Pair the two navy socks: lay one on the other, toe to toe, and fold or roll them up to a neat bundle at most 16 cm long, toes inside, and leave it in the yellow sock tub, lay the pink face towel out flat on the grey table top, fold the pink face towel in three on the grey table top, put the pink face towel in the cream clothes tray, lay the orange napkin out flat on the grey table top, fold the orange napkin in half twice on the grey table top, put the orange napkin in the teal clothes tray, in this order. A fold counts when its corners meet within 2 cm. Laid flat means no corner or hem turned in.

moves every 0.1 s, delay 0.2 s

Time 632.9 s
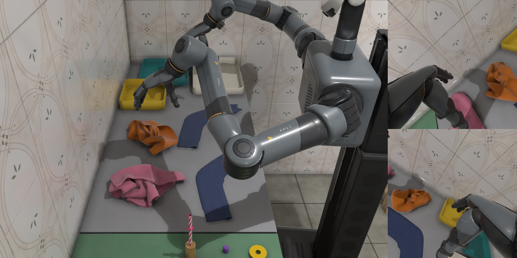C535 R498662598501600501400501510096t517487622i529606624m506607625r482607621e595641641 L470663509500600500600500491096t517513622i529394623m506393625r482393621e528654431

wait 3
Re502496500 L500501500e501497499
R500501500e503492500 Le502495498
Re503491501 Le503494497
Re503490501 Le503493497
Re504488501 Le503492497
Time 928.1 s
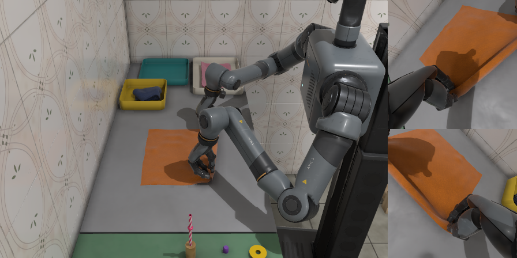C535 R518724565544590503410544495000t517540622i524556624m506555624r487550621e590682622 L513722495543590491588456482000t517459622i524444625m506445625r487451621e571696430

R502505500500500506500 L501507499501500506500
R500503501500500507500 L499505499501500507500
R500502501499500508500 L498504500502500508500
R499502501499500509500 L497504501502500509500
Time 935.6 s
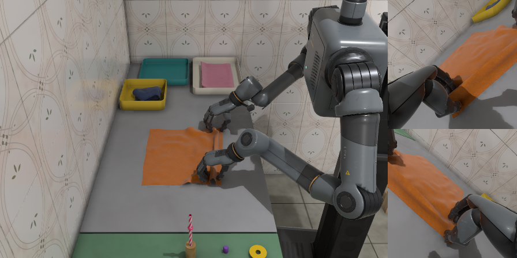C535 R521727565488599500401489494033t517521623i526570625m506570625r485570621e623669619 L515727495488599503597512480033t517480623i526430624m506429625r485430621e602679419

R504503501i500502500 L510503502
R504503501t500495500 L510503501t500506500
R504502501t500498500 L510503501t500504500
R504502501t500499500 L510503502t500502501
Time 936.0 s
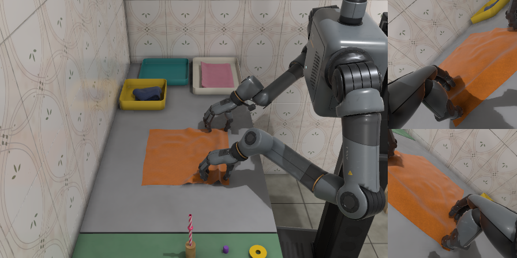C535 R522727565489599500401489494051t517510623i526577625m506577625r485577621e624669619 L519727496488599503597512480050t517489623i526423624m506423624r485423621e605679419

R503502501t500501500 L511503502t500501501
R503502501t500502501 L511503502t501500501
R503502501t500502501 L510503502t501500501
R503502501t500502501 L510503502
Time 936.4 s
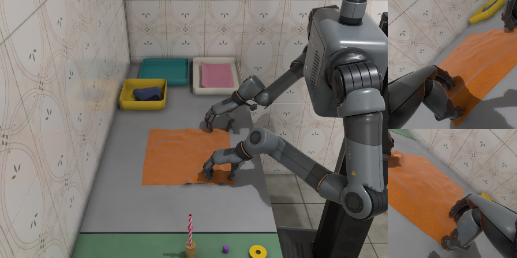C535 R523727565489599500401489494049t517511623i526577625m506577625r485577621e626668619 L523727496488599503597512480048t516487624i526423624m506423624r485423621e608678419

R503502501t500501500 L509503501t501501500
Rt500501500 L505503501t501502500
hold
hold
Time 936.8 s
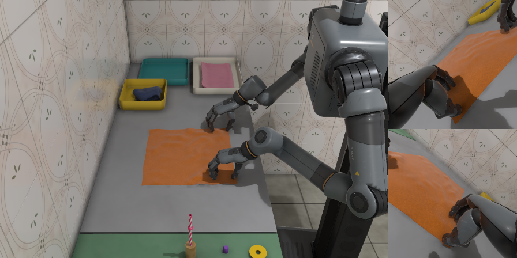C535 R525727565489599500401489494044t517516624i526577625m506577625r485577621e627668620 L526727497488599503597512480043t516483624i526423624m506423624r485423621e610678419

hold
R499498500e501495499 L500499500e501494501
R499490500e500487499 L500491500e501486501
R499481500e500480499 L500481500t501501500e500480500
R500476500t500501500e501478500 L501476500t500499500e500478500
